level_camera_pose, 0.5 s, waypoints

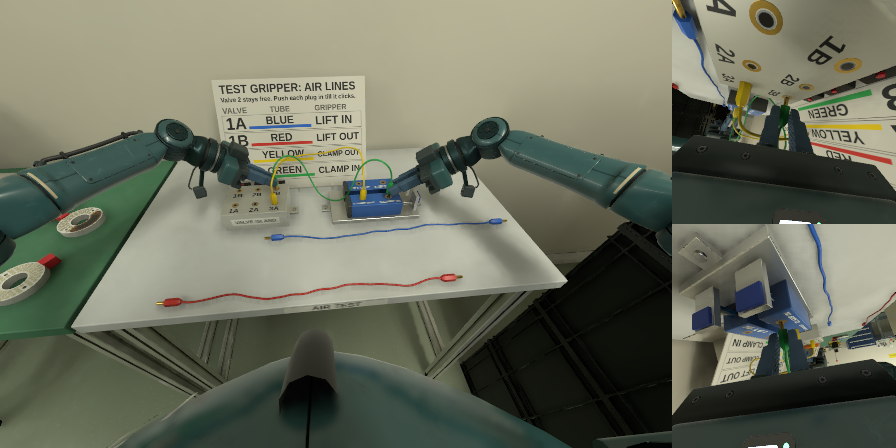R 138 355 476, -76 64 13, -17 1 -99, 13. L -161 355 506, 72 63 29, -37 0 93, 13. Base. Head -4 45. Camera 436, 0 71 70, 100 0 0
R534589369424564513483501401013 L460589377572563529463500593013 B500500500 E500500

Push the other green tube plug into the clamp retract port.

R535591369424564513484500401000 L460590376571564528462500593000
